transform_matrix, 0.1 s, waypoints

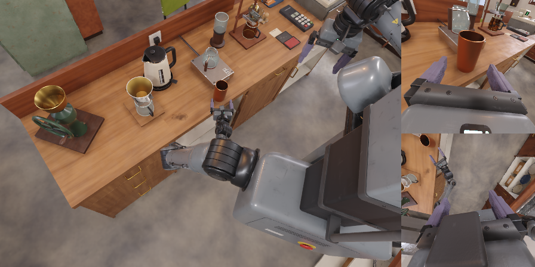R 384 77 681, 0 0 -100, 0 -100 0, 94. L 533 336 85, 91 32 -25, 33 -94 0, 94. Base. Camera -209 278 1206, 42 8 -90, 34 -94 8
right matrix: 1.000 0.000 0.000 0.384 0.000 -1.000 0.000 0.077 0.000 0.000 -1.000 0.681; gripper: 0.094
left matrix: 0.234 0.329 0.915 0.533 0.082 -0.944 0.319 0.336 0.969 0.000 -0.248 0.085; gripper: 0.094
base: 0.000 0.000 0.000

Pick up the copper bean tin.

right matrix: 1.000 0.000 0.000 0.384 0.000 -1.000 0.000 0.077 0.000 0.000 -1.000 0.682
left matrix: 0.241 0.327 0.914 0.564 0.096 -0.945 0.313 0.347 0.966 0.013 -0.259 0.076
base: 0.000 -0.001 0.001
